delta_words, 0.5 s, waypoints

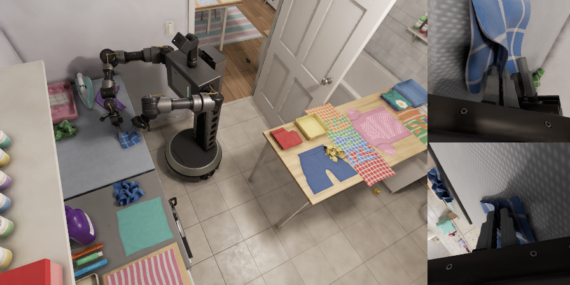R -499 1368 947, 32 62 -71, -17 78 60, 7. L -437 1362 979, -71 63 -32, -55 -78 -31, 2. Base. Camera 2238, 8 83 56, 100 -9 0

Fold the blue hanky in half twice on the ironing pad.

R left 8 down 3 away 2 ccw 2 tipleft 3 open 1 L left 1 down 12 tipnear 2 cw 2 tipright 3 open 1 B500500500
